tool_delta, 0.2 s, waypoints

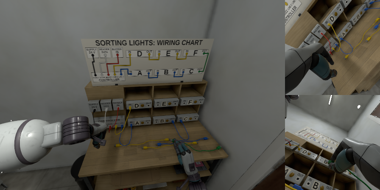R 211 583 436, -28 -1 96, 0 -100 -1, 0, tips 21 43 153, 24 71 155, 9 56 79. L -237 510 386, -18 98 3, -14 0 -99, 11, tips 22 -36 153, 24 -80 155, 9 -55 93. Base. Head 0 29. Camera 695, 0 48 88, 100 0 0

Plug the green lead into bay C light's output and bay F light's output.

R499503501488500494501t503518494i503482493m500500500 L500500500t500500500i500500500m500500500 B500500500
